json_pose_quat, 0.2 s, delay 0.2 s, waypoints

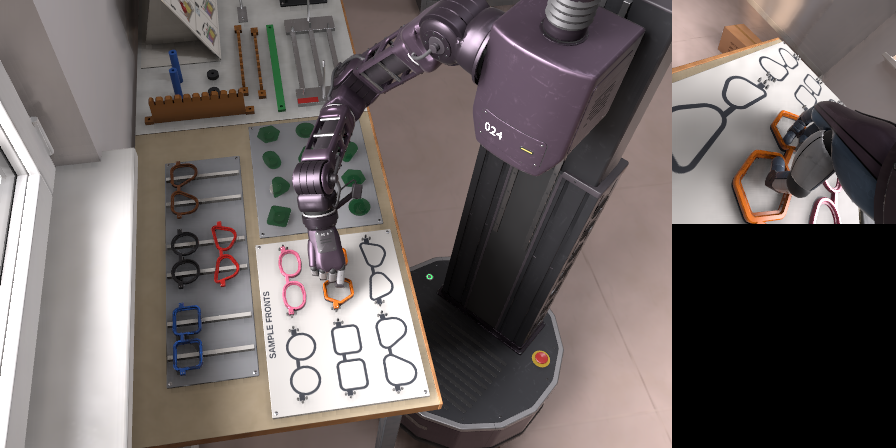R 352 -164 4, -2 2 -100, 58 81 0, 11, tips 15 22 91, 14 55 92, 5 38 55, -8 36 48, -18 35 44. Base. Camera 850 285 1119, -43 -39 -82, -67 74 1
{"arm": {"position": [0.352, -0.164, 0.004], "rotation": [0.015, -0.306, -0.952, -0.007], "gripper": 0.011, "thumb": [0.015, 0.022, 0.091], "index": [0.014, 0.055, 0.092], "middle": [0.005, 0.038, 0.055], "ring": [-0.008, 0.036, 0.048], "little": [-0.018, 0.035, 0.044]}, "base": [0.000, 0.000, 0.000]}

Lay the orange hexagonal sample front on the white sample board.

{"arm": {"position": [0.352, -0.164, 0.000], "gripper": 0.008, "thumb": [0.014, 0.024, 0.090], "index": [0.014, 0.053, 0.092]}, "base": [0.000, 0.000, 0.001]}
